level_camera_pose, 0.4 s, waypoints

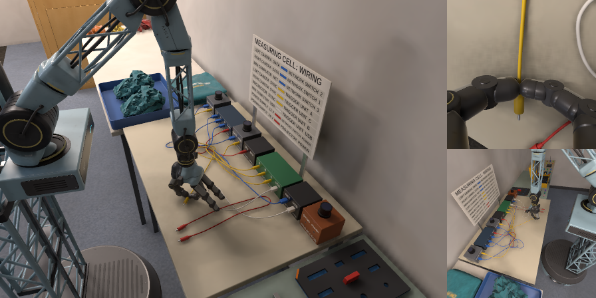R -124 895 839, 0 100 0, 95 0 -31, 0, tips 0 -14 158, 30 121 160, 0 7 161, -30 121 160. Base. Camera 909, 1 62 79, 100 -1 0
R469724460500600500595500469000t500500500i500500500m500500500r500500500 B500500500

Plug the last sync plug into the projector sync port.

R469719460t500505497i500489508m500491495r500489508
